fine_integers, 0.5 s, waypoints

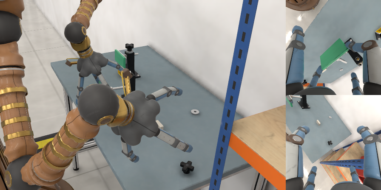R 403 -660 305, 68 36 -63, 34 -93 -15, 195, tips 0 -110 179, 109 0 179, 0 109 179, -109 0 179. L 448 -124 136, 37 -1 -93, 0 100 -1, 113, tips 0 66 179, 128 0 172, 0 -67 179, -116 0 177. Base. Camera 45 -1270 826, 39 76 -52, 89 -45 2
40348,-66021,30466,-25816,-3680,-11610,19540,0,-10956,17894,10936,-11,17900,2,10937,17899,-10938,-12,17899,44756,-12357,13639,-43,27675,-83,11316,0,6615,17850,12754,2,17207,-4,-6661,17863,-11644,-2,17687,0,0,0

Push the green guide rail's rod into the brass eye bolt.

40348,-66021,30476,-25830,-3684,-11617,19540,0,-10955,17894,10935,-13,17901,2,10935,17901,-10935,-13,17901,45192,-6991,13805,-72,27729,64,9857,0,3875,17241,12933,2,17121,-72,-2756,16765,-11604,-2,17706,-1,1,5
